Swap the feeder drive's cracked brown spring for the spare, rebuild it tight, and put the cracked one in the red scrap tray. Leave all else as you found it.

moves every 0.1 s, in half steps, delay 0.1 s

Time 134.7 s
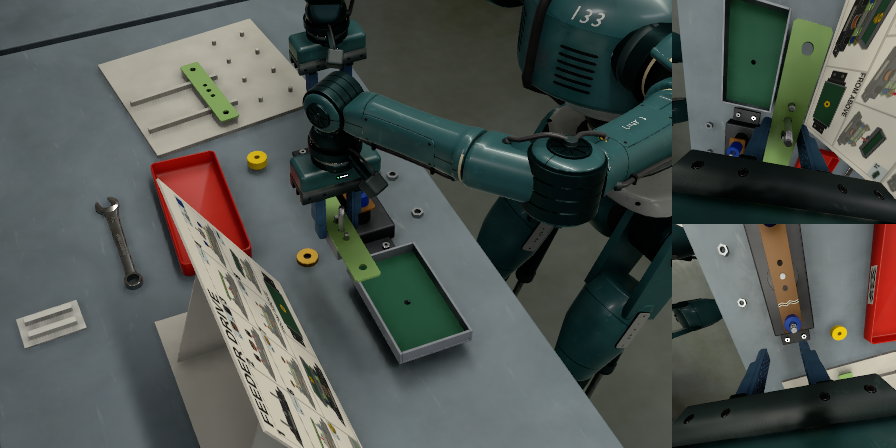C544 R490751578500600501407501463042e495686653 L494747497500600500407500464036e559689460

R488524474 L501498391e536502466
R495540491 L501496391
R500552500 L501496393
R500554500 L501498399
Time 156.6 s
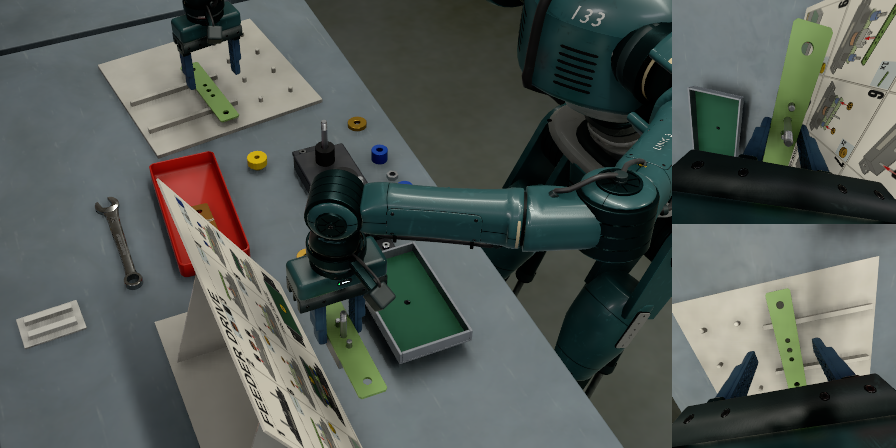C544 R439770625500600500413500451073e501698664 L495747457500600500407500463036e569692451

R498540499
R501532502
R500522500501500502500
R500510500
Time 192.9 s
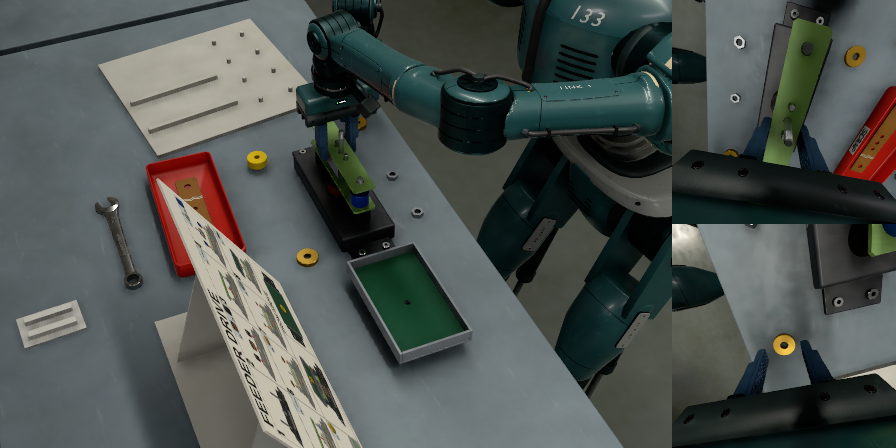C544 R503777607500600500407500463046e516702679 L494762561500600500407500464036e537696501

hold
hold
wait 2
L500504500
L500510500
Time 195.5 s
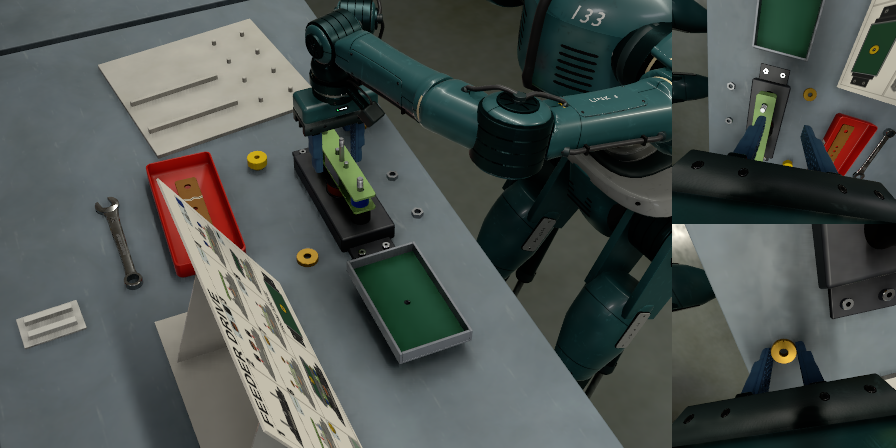C544 R503783607500600500407500463033e514703678 L494744529500600500407500463050e547687477

L500500389
L500502389
L499502387e543498447
L499500387498500501500
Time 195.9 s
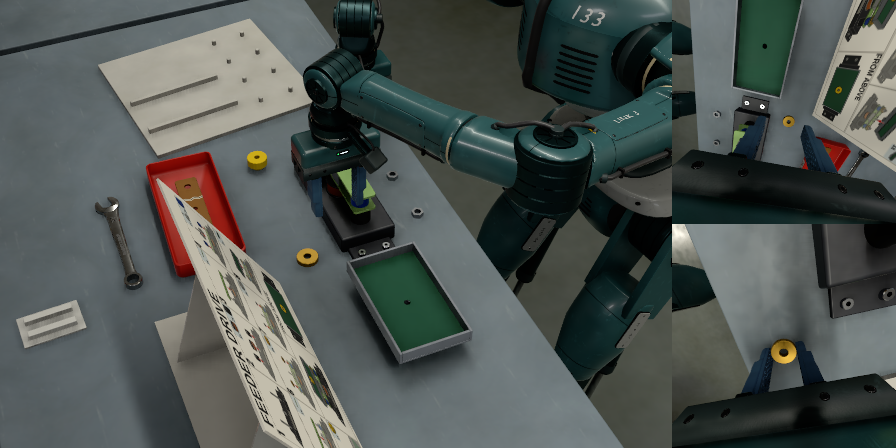C544 R503783607500600500407500464033e514703678 L494745506501600500407501464050e556688464

L499498387
L500500389
L499502387
L498500390
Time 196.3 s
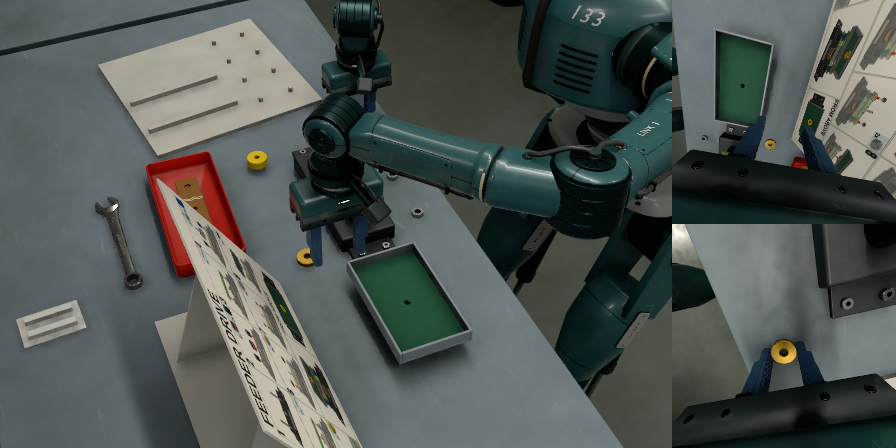C544 R503783607500600500407500464033e514703678 L495745482500600500407500464050e564689456

L499500392
L500502404
L500504418
L500508439
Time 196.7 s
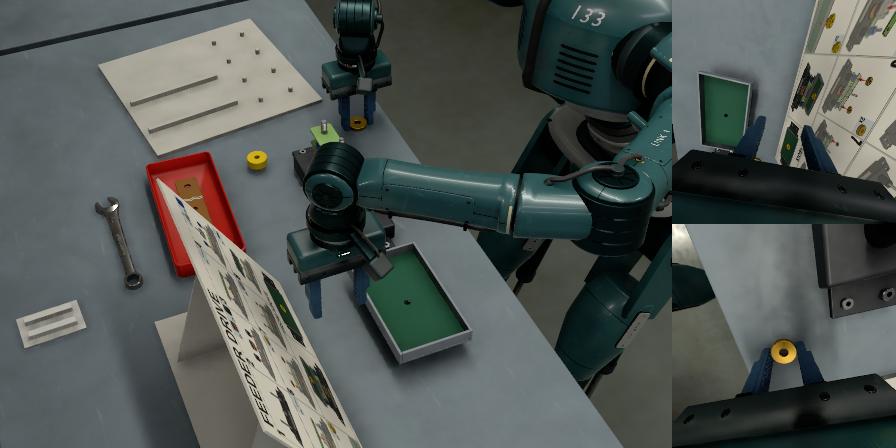C544 R503783607500600500407500464033e514703678 L495745462500600500407500464050e569691452

L501510462
L501510481
L498504492
hold
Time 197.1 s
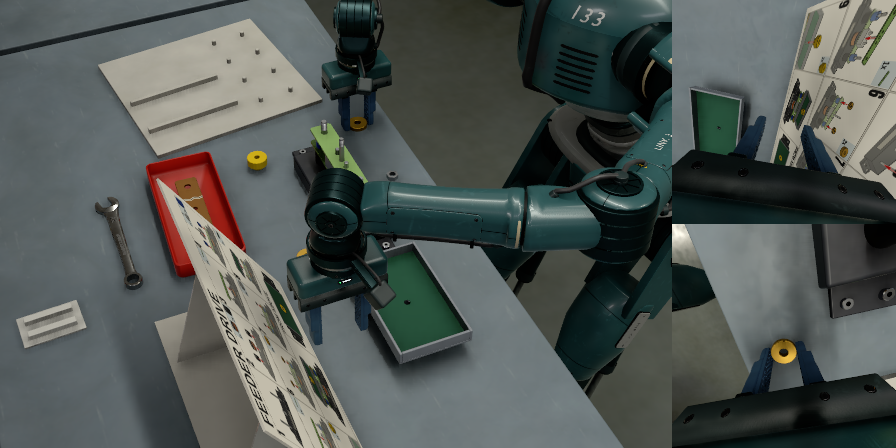C544 R503783607500600500407500464033e514703678 L495747456500600500407500463050e569692451

hold
L501500502
R500490500
R500470500
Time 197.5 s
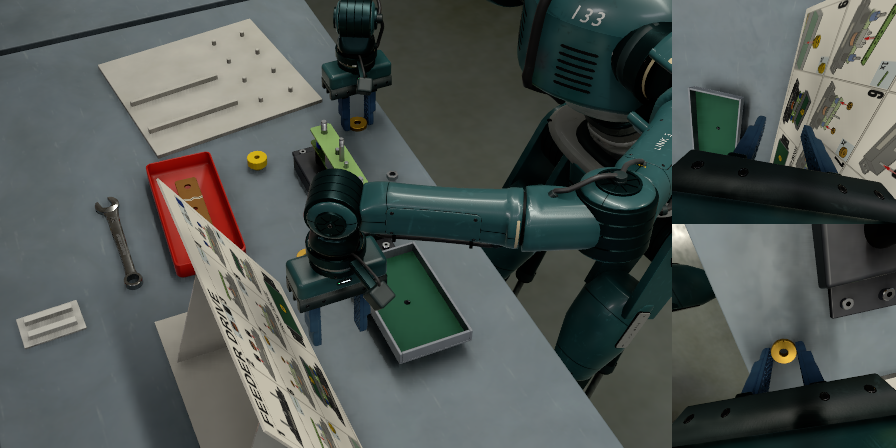C544 R503782608500600500407500463033e514703678 L495747457500600500407500463050e569692451

R500444500
R499420498
R498406494
R495400489
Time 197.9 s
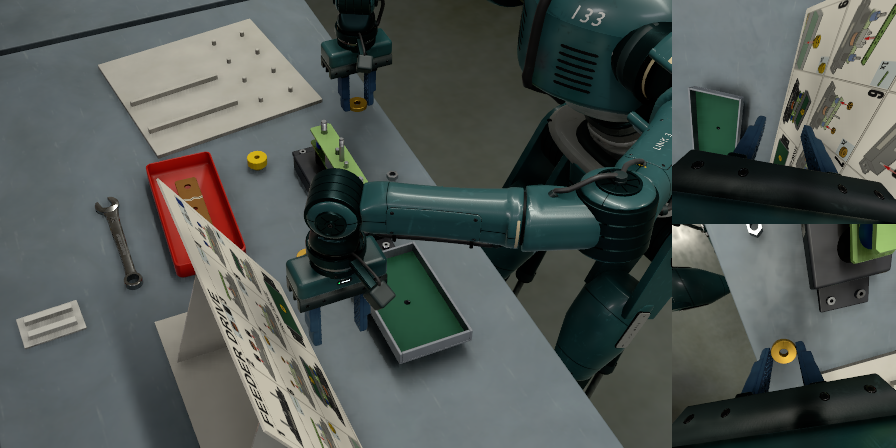C544 R502767607500600500407500464033e517701680 L495746457500600500407500463050e569692451

R491408478e481474485 Le500502500
R484422461e461464468
R474448441e442464447 Le502494499
R467474424
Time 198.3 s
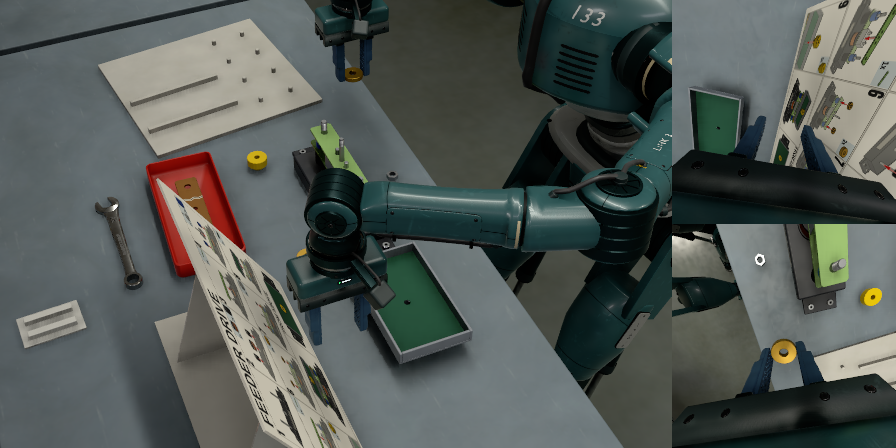C544 R499750599500600500407500464033e510694674 L495747457500600500407500463050e569692451

R464494415
R461500412
R465504419
R473508433
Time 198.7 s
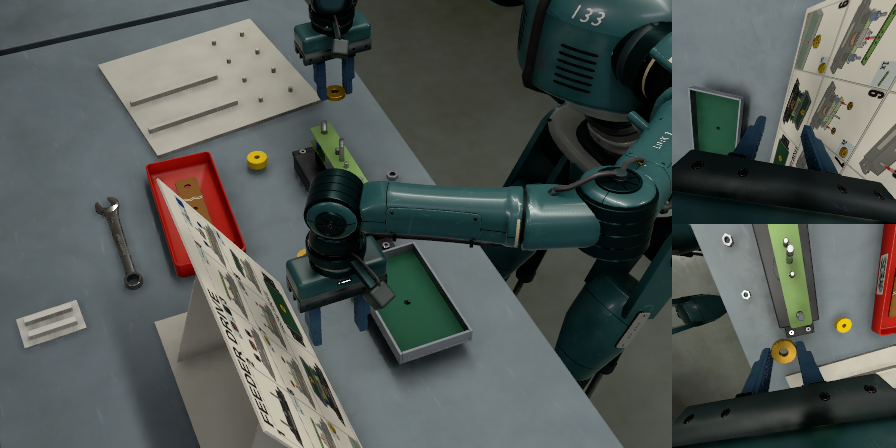C544 R491750582500600501407500464033e497690656 L495747457500600500407500463050e569691451

R482514453
R489518476
R493514492
R498506499
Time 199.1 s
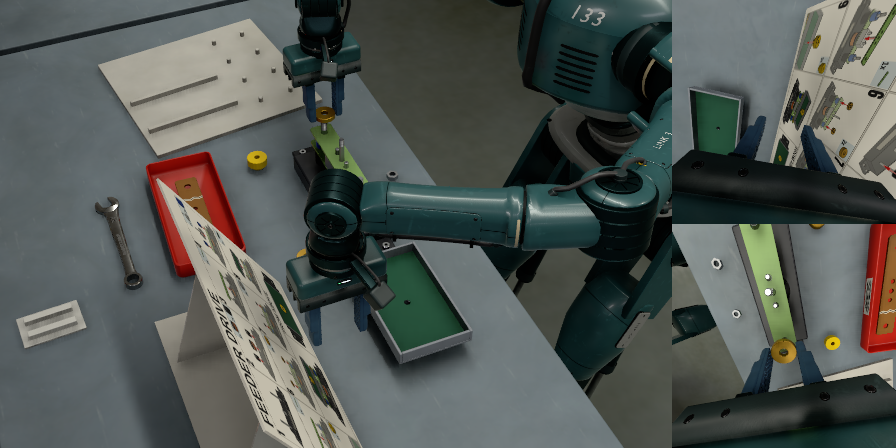C544 R489753575500600500407500464033e493691650 L495747457500600500407500463050e569691451

hold
R502500499
hold
R500500500
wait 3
R501504502
R501518502e500500500
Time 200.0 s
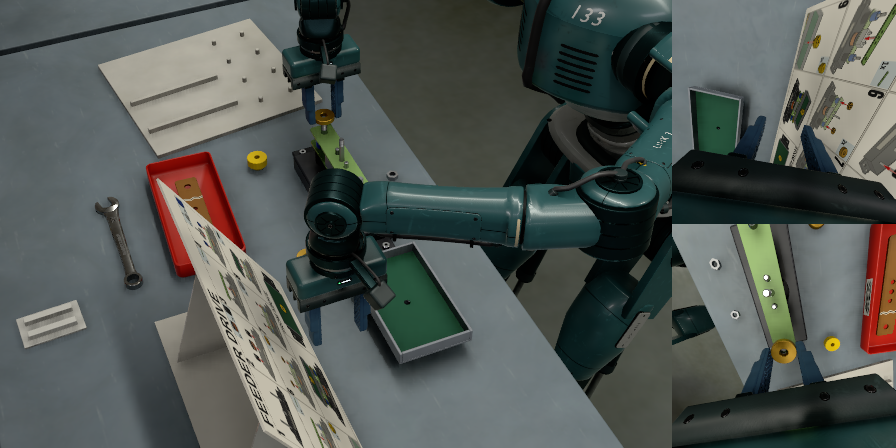C544 R489753575500600500407500464033e493691650 L495746457500600500407500463050e569691451

R500532500
R499532498
R500526500
R500514500
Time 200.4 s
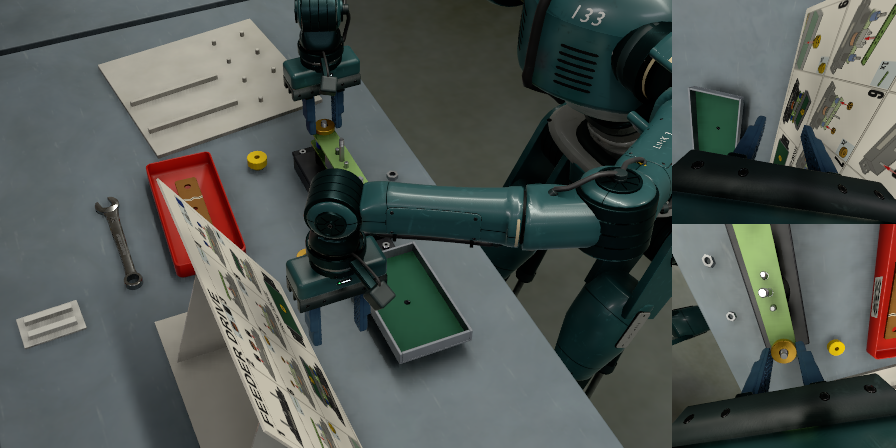C544 R489759575500600500407500464033e493693649 L495747457500600500407500463050e569691451

hold
hold
R500500500500500500514
R500500500500500500513
